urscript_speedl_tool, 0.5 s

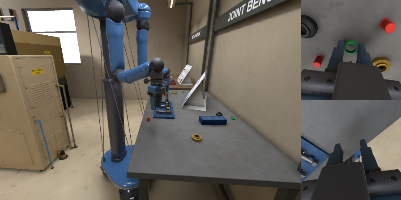R 32 276 720, 0 100 0, -63 0 -78, 38. L 178 393 1514, 1 100 0, 80 -1 60, 29. Base. Camera 424, 0 31 95, 100 0 0

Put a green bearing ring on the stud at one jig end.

speedl(in_tool([0.000, 0.000, 0.000, 0.00, 0.00, 0.00]), a=5) # right
rq_move(152) # right
speedl(in_tool([-0.177, -0.085, -0.071, 0.00, -0.01, 0.85]), a=5) # left
rq_move(255) # left
set_base([0.000, 0.000, 0.000])
